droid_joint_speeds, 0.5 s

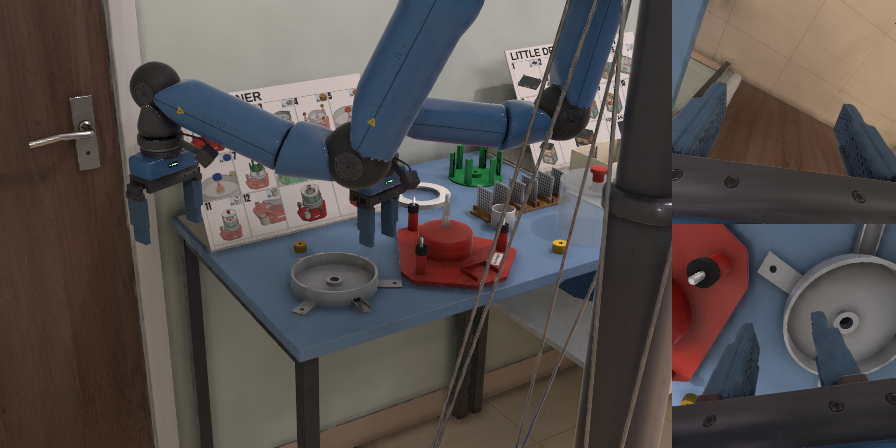R joints -48 4 95 0 -100 53, 332 68 91, 0 -1 -100, 9 100 -1, 46. L joints 23 18 93 0 -110 -23, 499 396 177, 0 0 -100, 0 100 0, 94. Torso joints 796. Base. Camera -515 1176 749, 59 -69 -42, -76 -65 -1

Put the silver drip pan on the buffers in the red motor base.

[-0.04, 0.41, -0.69, 0.01, 0.28, -0.17, 0.51, 0.00, 0.00, 0.01, 0.00, 0.00, 0.00, 0.00, 0.000, 0.000, 0.000, 0.000]
